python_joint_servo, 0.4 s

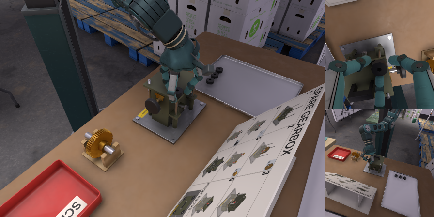R joints 76 26 71 39 -86 105, 256 -432 164, 0 0 -100, -100 0 0, 41, tips 0 -29 153, 25 14 152, -25 14 153. Torso joints 817. Base. Camera 120 -893 571, 14 69 -70, 98 -19 1
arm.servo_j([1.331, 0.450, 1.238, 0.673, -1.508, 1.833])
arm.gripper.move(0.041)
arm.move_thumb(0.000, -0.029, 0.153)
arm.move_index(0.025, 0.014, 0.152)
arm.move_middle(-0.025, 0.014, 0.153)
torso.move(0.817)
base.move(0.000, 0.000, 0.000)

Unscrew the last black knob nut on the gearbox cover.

arm.servo_j([1.330, 0.449, 1.239, 0.673, -1.509, 1.833])
arm.gripper.move(0.010)
arm.move_thumb(0.000, -0.003, 0.143)
arm.move_index(-0.003, -0.002, 0.138)
arm.move_middle(0.004, -0.003, 0.138)
